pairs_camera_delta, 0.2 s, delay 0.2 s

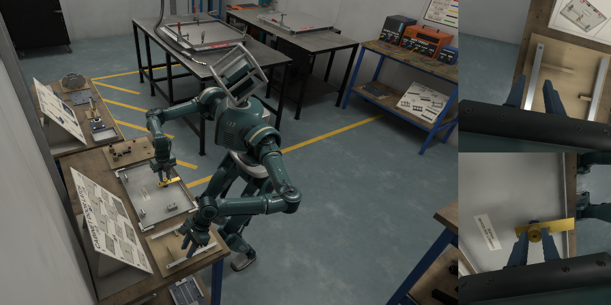R -306 121 1437, -6 78 62, 83 -30 46, 23. L -156 364 1124, -40 84 38, -53 -55 64, 31. Base. Camera 1055, 5 -79 -62

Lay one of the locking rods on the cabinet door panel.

R: position x=-1 y=+1 z=-1 rotation rx=-0.3 ry=-0.3 rz=+0.1 grip=+15 | L: position x=-6 y=+19 z=+13 | base forward=+0 left=+0 turn_left=+0.0
